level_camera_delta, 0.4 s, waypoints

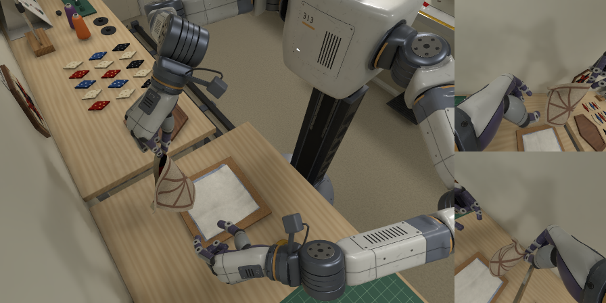R -136 502 365, 0 100 0, -69 0 -72, 0, tips 15 39 125, 17 52 126, 6 43 69, -10 41 61, -22 40 55. L -32 588 222, -50 47 73, 83 0 56, 24, tips 15 -19 124, 15 -74 125, 6 -43 74, -10 -40 66, -22 -39 60. Base. Camera 859, 0 81 58, 100 0 0

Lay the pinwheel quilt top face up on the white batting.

R500500500499480500500t501508498i501494498m500500500r500500501l500500500 L495502507504504502501t500500500i500501500m500500500r500500500l500500500 B500500500
